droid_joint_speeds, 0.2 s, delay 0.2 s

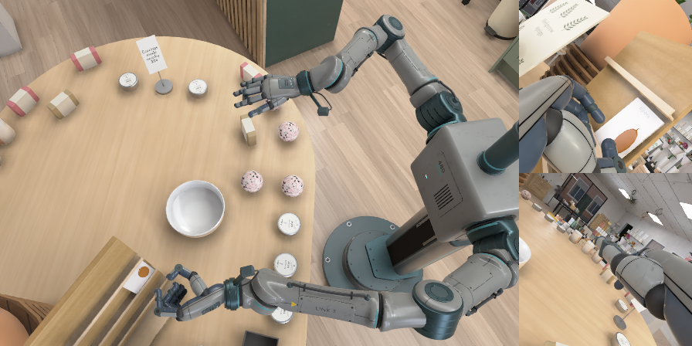R joints 116 76 88 120 -103 -77 78, 583 -273 178, 50 -5 -87, 86 -8 50, 0, tips 65 96 80, 23 118 112, 4 93 116, -14 119 113, -35 108 94. L joints 117 23 49 54 -7 23 27, 859 159 250, 75 -66 0, -65 -74 -14, 8, tips 17 -29 104, 18 -66 105, 6 -36 87, -9 -31 78, -19 -32 71. Torso joints 844. Camera 680 315 1037, -7 -42 -90, -99 16 0

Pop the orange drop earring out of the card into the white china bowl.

[-0.01, -0.01, 0.00, -0.02, -0.01, 0.01, 0.00, 1.00, 0.000, 0.000, 0.000, 0.000, 0.000, 0.000, 0.000, 0.000, 0.000, 0.000, 0.000, 0.000, 0.000, 0.000, 0.000, -0.12, -0.17, 0.02, -0.29, 0.06, -0.11, 0.03, 0.92, 0.000, 0.000, 0.000, 0.000, 0.000, 0.000, 0.000, 0.000, 0.000, 0.000, 0.000, 0.000, 0.000, 0.000, 0.000, 0.000]
